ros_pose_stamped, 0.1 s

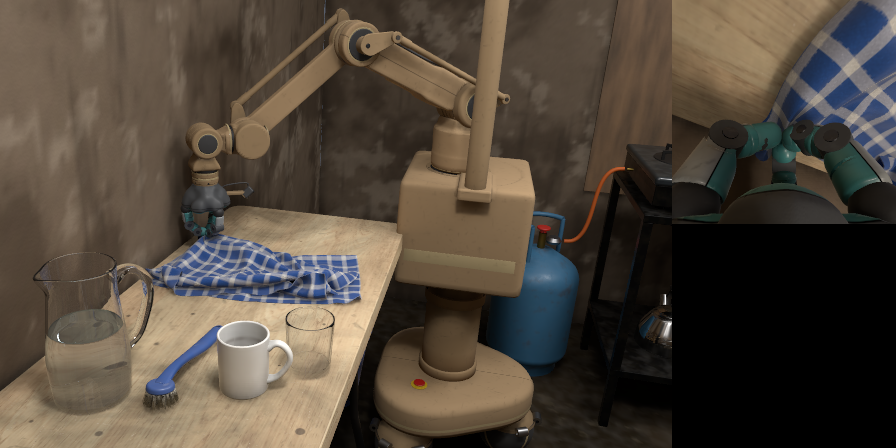R 579 425 43, 0 0 -100, 0 100 0, 2, tips 0 -14 113, 8 5 111, -9 5 112. Camera -14 1713 592, 20 -91 -35, -97 -23 4
pose: {position: {x: 0.5794, y: 0.4251, z: 0.0432}, orientation: {x: -0.001, y: 1.000, z: -0.001, w: 0.001}}
gripper: {position: 0.0017}
thumb: {thumb_x: 0.0000, thumb_y: -0.0140, thumb_z: 0.1135}
index: {index_x: 0.0083, index_y: 0.0048, index_z: 0.1112}
middle: {middle_x: -0.0089, middle_y: 0.0051, middle_z: 0.1116}

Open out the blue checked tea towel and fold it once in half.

pose: {position: {x: 0.5796, y: 0.4214, z: 0.0565}, orientation: {x: -0.001, y: 1.000, z: -0.001, w: 0.001}}
gripper: {position: 0.0000}
thumb: {thumb_x: 0.0000, thumb_y: -0.0071, thumb_z: 0.1092}
index: {index_x: 0.0003, index_y: 0.0008, index_z: 0.1041}
middle: {middle_x: -0.0010, middle_y: 0.0007, middle_z: 0.1045}
